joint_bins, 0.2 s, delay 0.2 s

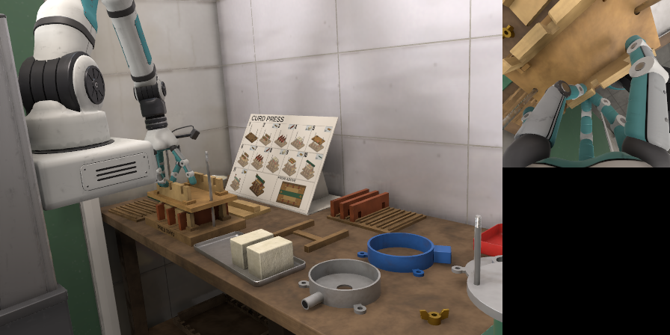R joints -40 26 124 -9 33 -128, 393 250 141, 2 -9 -100, -100 8 -2, 8, tips 0 -12 146, 89 -29 145, 7 10 146, -7 10 145, -100 -33 140. Torso joints 754. Base. Camera -241 -822 423, 65 73 -21, 73 -67 -9

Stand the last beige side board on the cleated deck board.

128 127 128 128 128 128 13 128 111 139 128 128 128 134 142 138 123 141 136 128 128 128 128 128 128 128
